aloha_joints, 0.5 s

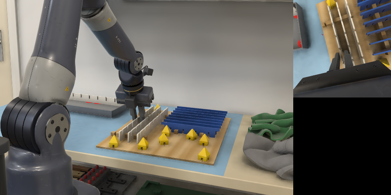R joints 11 25 106 11 25 -20, 509 -65 832, 42 0 -91, 0 -100 0, 16. Torso joints 382. Base. Camera -534 -448 1171, 92 31 -23, 33 -94 2
[0.185, 0.440, 1.850, 0.196, 0.431, -0.348, 0.15, 0.382, 0.000, 0.000, 0.000]

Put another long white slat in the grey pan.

[0.185, 0.443, 1.851, 0.197, 0.427, -0.351, 0.02, 0.382, 0.000, 0.000, 0.000]
